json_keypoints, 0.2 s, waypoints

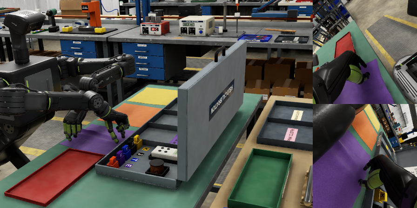R 486 3 22, 26 0 -97, 0 100 0, 20, tips 15 22 125, 15 71 125, 6 43 75, -10 40 66, -22 39 60. L 303 -67 29, -9 0 -100, 0 100 0, 7, tips 14 -33 124, 15 -66 126, 6 -44 74, -10 -41 66, -21 -39 60. Base. Camera 1276 -1209 679, -43 84 -34, 90 44 -5
{"right": {"points": [455.0, 2.2, 137.6, 486.0, -17.4, 21.6, 486.1, 22.6, 21.8], "thumb": [15.1, 22.2, 124.7], "index": [15.1, 71.2, 125.4], "middle": [6.1, 43.2, 74.7], "ring": [-9.9, 40.2, 65.9], "little": [-21.7, 38.6, 59.8]}, "left": {"points": [313.1, -67.5, 148.8, 302.9, -53.6, 29.3, 302.8, -80.6, 29.2], "thumb": [14.2, -32.8, 123.5], "index": [15.1, -65.8, 125.7], "middle": [6.3, -43.7, 74.3], "ring": [-9.7, -40.5, 66.3], "little": [-21.4, -39.3, 60.1]}, "base": [0.0, 0.0, 0.000]}

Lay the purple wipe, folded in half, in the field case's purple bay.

{"right": {"points": [455.1, 2.2, 137.5, 486.1, -17.5, 21.6, 486.3, 22.5, 21.7], "thumb": [15.3, 22.1, 124.7], "index": [14.9, 71.3, 125.4], "middle": [6.0, 43.2, 74.7], "ring": [-9.9, 40.2, 65.3], "little": [-21.6, 38.5, 59.8]}, "left": {"points": [312.3, -42.0, 152.0, 302.0, -23.9, 32.5, 301.9, -59.7, 32.5], "thumb": [15.1, -24.5, 124.5], "index": [15.0, -69.6, 125.7], "middle": [6.0, -43.5, 74.3], "ring": [-10.2, -40.4, 66.2], "little": [-21.3, -39.4, 60.1]}}
